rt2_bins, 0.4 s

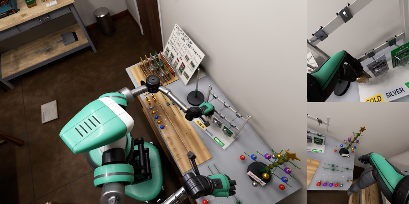R 506 -309 434, 0 0 -100, 100 0 0, 96, tips 15 -12 123, 21 106 124, 4 106 125, -13 107 122, -28 104 102. L 648 141 135, 29 6 -96, -80 -53 -27, 0, tips 15 -39 124, 24 -50 126, 6 -51 125, -10 -43 56, -22 -41 51. Base. Camera 354 -392 1301, -5 51 -86, 98 -12 -13

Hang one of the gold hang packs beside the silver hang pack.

0 128 128 128 128 128 128 0 128 128 128 128 128 128 128 128 128 128 128 128 128 128 128 129 129 128 126 131 134 255 128 128 128 128 128 128 128 128 128 128 128 128 128 128 128 128 128 128
